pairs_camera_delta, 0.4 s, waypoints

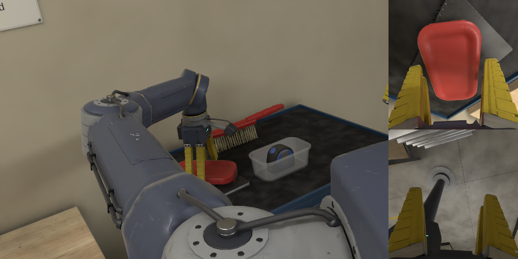R 396 -48 696, 14 91 39, 98 -19 9, 110. L 25 118 1131, 14 91 39, -28 42 -87, 110. Camera 1541, -14 -91 -39

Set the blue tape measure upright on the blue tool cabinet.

R: position x=+0 y=+0 z=+0 grip=+1 | L: position x=+3 y=-27 z=-11 rotation rx=+0.1 ry=-0.3 rz=-0.1 grip=-40
